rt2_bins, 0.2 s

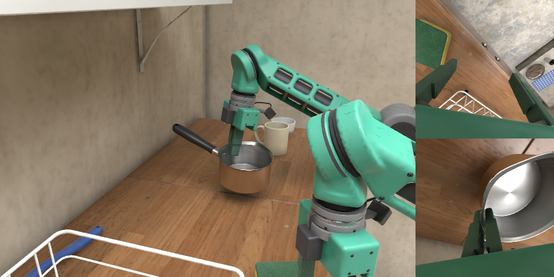R 460 -486 92, 17 3 -98, -20 98 0, 6. L 475 31 86, 0 0 -100, 0 100 0, 104. Base. Camera 717 387 483, -20 -91 -35, -98 21 0

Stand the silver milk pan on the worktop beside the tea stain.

0 110 108 126 128 128 124 255 128 128 128 128 128 128 0 128 128 128
